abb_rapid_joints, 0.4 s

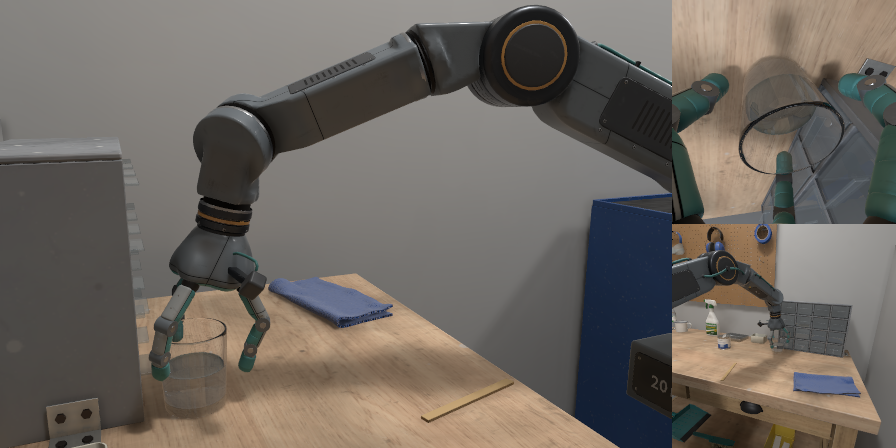R joints 18 56 56 -15 63 -22, 738 -218 66, 24 -5 -97, 94 -23 24, 101, tips 0 -59 147, 51 29 147, -50 29 147. Torso joints 521. Camera 805 414 339, -35 -91 -20, -93 36 -1
MoveAbsJ [18.3,56.2,55.8,-15.4,63.2,-22.5], vmax, fine, tool0;
g_MoveTo 100.8;
Set_thumb [0.0,-58.9,146.7];
Set_index [50.6,29.1,146.8];
Set_middle [-50.2,29.0,146.9];
Set_torso [520.7];

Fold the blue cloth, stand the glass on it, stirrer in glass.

g_MoveTo 73.5;
Set_thumb [0.0,-45.0,146.8];
Set_index [38.0,21.6,146.8];
Set_middle [-37.6,21.5,146.9];
